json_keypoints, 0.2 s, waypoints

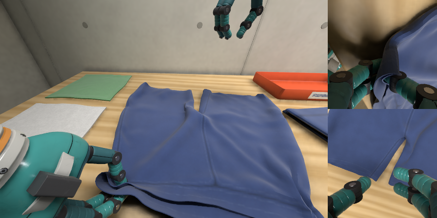R 475 -331 242, 0 0 -100, 10 99 0, 29, tips 0 -23 145, 12 22 146, -12 22 146. L 306 8 34, 12 -45 -88, 73 -56 39, 0, tips 0 7 146, 12 -3 147, -12 -5 147. Base. Head -21 35. Camera 191 -32 260, 76 -29 -57, -36 -93 0
{"right": {"points": [474.7, -330.8, 362.1, 472.4, -355.3, 242.1, 477.3, -307.0, 242.0], "thumb": [0.0, -23.5, 145.4], "index": [11.5, 22.1, 146.4], "middle": [-11.5, 22.2, 146.3]}, "left": {"points": [291.5, 61.7, 140.0, 313.6, 2.0, 37.8, 298.9, 13.1, 30.0], "thumb": [0.0, 6.8, 145.9], "index": [11.5, -3.1, 147.3], "middle": [-11.5, -5.0, 146.7]}, "base": [0.0, 0.0, 0.000], "head": [-0.365, 0.611]}

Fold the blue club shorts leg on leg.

{"right": {"points": [474.2, -330.9, 362.4, 472.0, -355.3, 242.5, 476.9, -306.8, 242.4], "thumb": [0.0, -24.1, 145.6], "index": [11.5, 22.0, 146.4], "middle": [-11.5, 22.4, 146.1]}, "left": {"points": [284.1, 39.9, 139.9, 304.6, -20.5, 37.7, 290.2, -8.9, 30.0], "thumb": [0.0, -25.1, 124.2], "index": [11.5, 23.0, 131.2], "middle": [-11.5, 19.6, 131.9]}, "base": [7.3, 12.4, 0.026]}
